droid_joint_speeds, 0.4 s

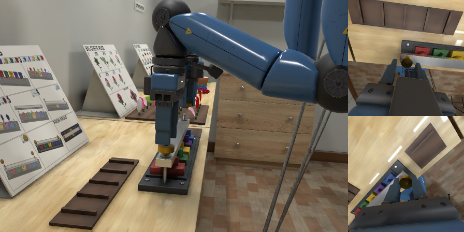R joints 17 -8 122 0 -114 -161, 358 -299 838, 0 0 -100, -58 -82 0, 32. L joints -22 -7 119 0 -113 17, 360 103 834, 0 1 -100, -8 -100 -1, 49. Torso joints 669. Camera 264 846 1016, 11 -98 -19, -99 -12 5

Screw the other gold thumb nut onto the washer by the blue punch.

[-0.13, -0.03, -0.02, 0.01, 0.06, -0.14, 0.69, -0.01, -0.02, -0.06, 0.01, 0.08, 0.60, 0.51, 0.000]
